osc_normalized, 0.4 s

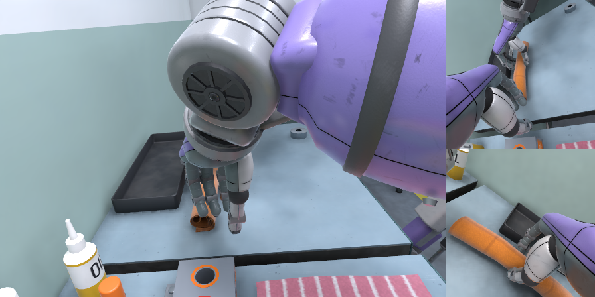R 569 57 831, 8 0 -100, 100 3 8, 24, tips 17 25 125, 21 65 126, 4 63 126, -13 60 122. L 529 235 878, 0 0 -100, -34 94 0, 24, tips 15 -28 125, 21 -66 125, 4 -66 125, -13 -67 122. Base. Camera 512 525 1096, 5 -91 -41, -100 -2 -9

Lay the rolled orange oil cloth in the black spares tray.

[-0.002, -0.028, 0.132, 0.000, 0.001, 0.031, 0.81, 0.000, -0.010, 0.003, 0.002, 0.006, 0.003, 0.002, 0.007, 0.000, 0.000, 0.000, 0.000, 0.000, 0.000, 0.000, 0.000, 0.000, 0.000, 0.51, 0.000, 0.000, 0.000, 0.000, 0.000, 0.000, 0.000, 0.000, 0.000, 0.000, 0.000, 0.000, 0.000, 0.000, 0.000]
